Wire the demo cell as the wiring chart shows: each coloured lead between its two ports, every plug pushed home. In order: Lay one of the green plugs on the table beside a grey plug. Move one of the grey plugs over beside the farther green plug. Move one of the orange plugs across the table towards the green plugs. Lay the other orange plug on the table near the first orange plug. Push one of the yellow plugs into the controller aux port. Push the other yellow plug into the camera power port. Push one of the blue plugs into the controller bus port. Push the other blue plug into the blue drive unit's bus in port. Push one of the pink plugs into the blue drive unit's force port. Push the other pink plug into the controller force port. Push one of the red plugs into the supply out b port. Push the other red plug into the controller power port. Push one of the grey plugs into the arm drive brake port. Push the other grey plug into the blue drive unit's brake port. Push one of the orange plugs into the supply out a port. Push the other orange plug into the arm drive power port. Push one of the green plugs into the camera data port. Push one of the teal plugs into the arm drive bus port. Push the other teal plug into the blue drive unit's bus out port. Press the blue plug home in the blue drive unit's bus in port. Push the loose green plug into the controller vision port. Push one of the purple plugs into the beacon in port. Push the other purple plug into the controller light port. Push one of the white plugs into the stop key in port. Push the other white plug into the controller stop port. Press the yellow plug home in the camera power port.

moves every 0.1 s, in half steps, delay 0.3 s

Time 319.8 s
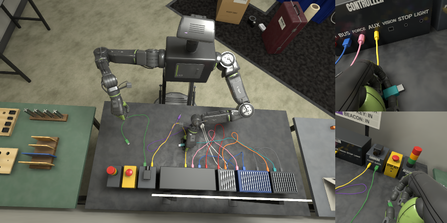C566 R455757357537593497492500400004t517533606i518561608m506544574r490540566l479539559e412740449 L542815328463593495484500599005t518468606i518440608m506456564r490458557l478458551e629754368

L505498504t500503500i500498500m500500502r500500502l500500502
L519498505t500501500m500500503r500500502
L532498505m500500503r500500502
L529498505t500499500r500500502l500500502
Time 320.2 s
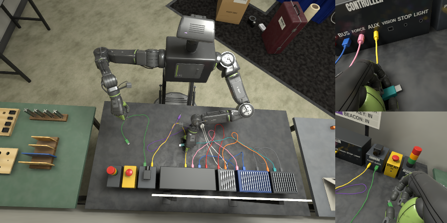C566 R455757357537593497492500400004t517533606i518561608m506544574r490540566l479539559e412740449 L541815328463593495485499599012t517472606i517434608m506456571r490460563l478460555e629754368

L522500504m500500501e515494507
Le506494502
L504500501l501500501
hold
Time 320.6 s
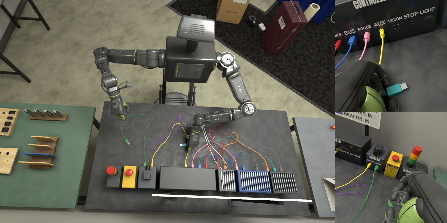C566 R456757357537593497492500400004t517533606i518561608m506544574r490540566l479539559e412740449 L546815329463593495485499599013t517473606i518433607m506457574r490460565l478460557e634754370

Li500501501
L504500501l500501501
L514498498t499500501
L524498496
L519500495i499500500
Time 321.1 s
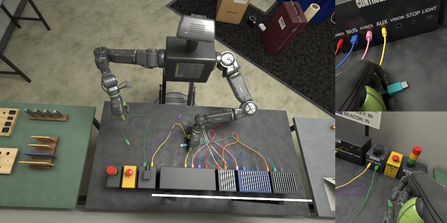C566 R455757357537593497492500400004t517533606i518561608m506544574r490540566l479539559e412740449 L547815329463593495485499599012t518472606i518434607m506457574r490460566l479460559e635753370

hold
hold
L502502501
hold
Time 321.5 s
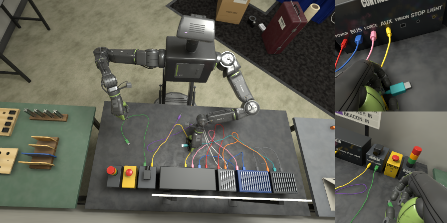C566 R455757357537593497492500400004t517533606i518561608m506544574r490540566l479539559e412740449 L550815328463593495485499599012t517472607i518434608m506457574r490460566l478461560e637752371

Li500499500
Lt500495500i500505500
hold
Li501505500
Li501505500
Lt500501499i500502499
Lt500497498i501505497m500500498r500500498l501499498
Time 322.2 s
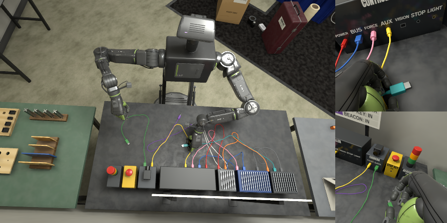C566 R455757357537593497492500400004t517533606i518561608m506544574r490540566l479539559e412740449 L550815328463593495485499599007t518469607i518438608m506457574r490460566l478461560e637752371

Lt501492496i502509495m500500497r500500497
Lt501491496i502509496m500500497l501500497
L503498502m500500497r500500497l501500497
L502492501i501510496m500500497r500500497
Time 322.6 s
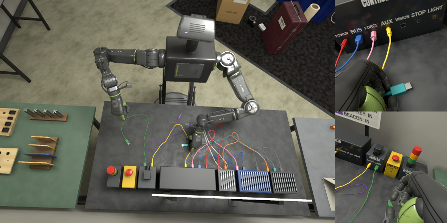C566 R455757357537593497492500400004t517533606i518561608m506544574r490540566l479539559e412740449 L550815328463593495485499599005t518469606i518440607m506456574r490460566l479461560e637753371

L502482501t500493497i500509496m500500497r500500497l500500498
L502462501499498502500t500496498i500506497m500500497r500500497l500500498
L507446501499494502500t500496498i501506497m500500497l500500498e508470493
L522432497500484500500m500500497r500499497l500499498e512464494
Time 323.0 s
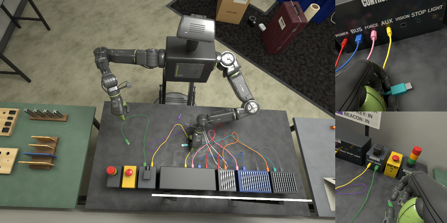C566 R455757357537593497492500400004t517533606i518561608m506544574r490540566l479539559e412740449 L551815328463593495484499599004t518467606i519440608m506456570r490460562l479461556e637752371

L539428495501472498500m500500497l500499498e514466498
L565436492500462500500m500499498e522470507
L587448486500458500500t500495498i501507497m500499498r499499499l500499499e536474518
L601464485500456500500t500494497i501508496l500499499e543480526
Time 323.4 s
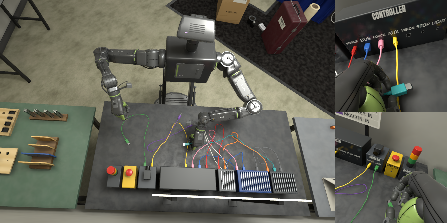C566 R455757357537593497492500400004t517533606i518561608m506544574r490540566l479539559e412740449 L553805328463593492479500598004t518467606i518440608m506456566r490460559l479460553e639747371

L609478484500456500500t501493497i502509496r500499499e544486532
L610490482500456500500t501492496i502510495r500499499e544492534
L610494482500454500500i502509495e538492532
L610498482500454500500t500493497i501508496m500500499r500499499e534494531
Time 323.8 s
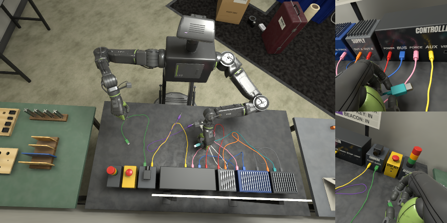C566 R455757357537593497492500400004t517533606i518561608m506544574r490540566l479539559e412740449 L570793324467593481450500587004t518467606i518441608m506455564r490459557l478459552e647741374

L610498482500456500500t500496498i501505497e529494531
L612498483501454498500e525496527
L610498482501454498500m500500501e520496523
L609500481500456500500e518496522
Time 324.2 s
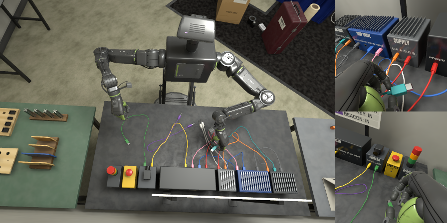C566 R456757357537593497492500400004t517533606i518561608m506544574r490540566l479539559e412740449 L591792321474593473427500568004t518467606i518441609m506455563r490458556l478459551e655740382

L610500479498456499500r500500501e515494517
L608504478500456500500e507496508
L602510476500456500500
L589516470500460500500i501506497
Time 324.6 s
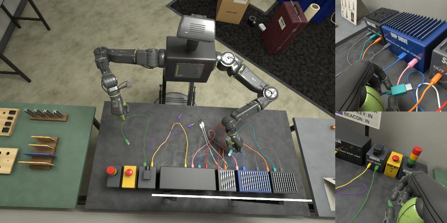C566 R456757357537593497492500400004t517533606i518561608m506544574r490540566l479539559e412740449 L618792315486593465407499536004t517467606i518440609m507455563r490457556l478459551e660739387

L571526467500466500500
L545534464498478499500t501495497i501507496r499499499
L523538467t501494497i501508496m500500499
L508526481t501493496i501509495
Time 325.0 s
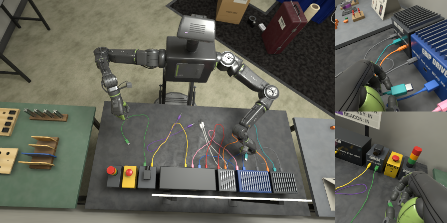C566 R456757357537593497492500400004t517533606i518561608m506544574r490540566l479539559e412740449 L640795310498593463400499505004t517467606i518440609m506455564r490457557l478459551e661739388

L502506494500500500500t501492496i502510495
L500498503i502509495
Lt500496498i501506497
hold
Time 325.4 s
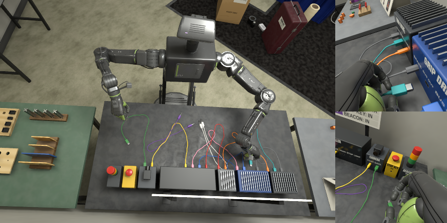C566 R456757357537593497492500400004t517533606i518561608m506544574r490540566l479539559e412740449 L647802303502593463400500495004t518467606i518441608m507455563r490457556l478459551e657743384

hold
Lm500500501
L499498502
hold
hold
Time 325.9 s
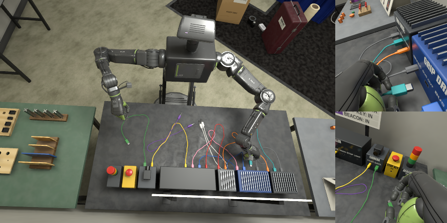C566 R456757357537593497492500400004t517533606i518561608m506544574r490540566l479539559e412740449 L647802303502593463400500495004t518467606i518441609m507455563r489457556l478459551e657743384

L500498503
hold
L501502493496498495500
L497510475491492485500
L495512468489492484500e465510467
L497506475495496491500
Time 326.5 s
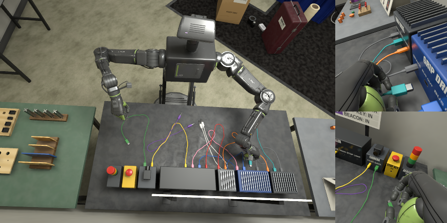C566 R456757357537593497492500400004t517533606i518561608m506544574r490540566l479539559e412740449 L647802303502593463400500495004t518467606i518441609m506455564r489457556l478459551e657743384

L499498482
L501498483t501495498i502507497
L501498486t501494497i501508496m500500499
L499498492t502493497i502509495
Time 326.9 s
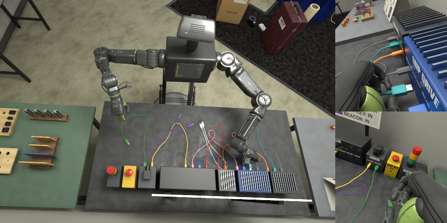C566 R456757357537593497492500400004t517533606i518561608m506544574r490540566l479539559e412740449 L647804297511590458401508491004t517467606i518441609m506455564r489457556l478459551e651744379

Lt502492496i502510494
Lt502491496i502511494
Lt503490496
hold
